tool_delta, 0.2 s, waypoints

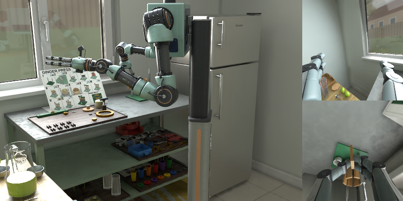R -167 478 2405, 15 95 27, -89 1 45, 2, tips 0 -11 145, 12 8 146, -12 9 146. L -446 231 1604, -97 -8 22, 21 18 96, 126, tips 0 75 145, 12 -74 147, -12 -74 147. Base. Camera 650, 0 26 97, 100 1 0

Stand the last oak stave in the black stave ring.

R474479507503500508498t500520489i500484492m500484492 L500500500500500500500 B500500500
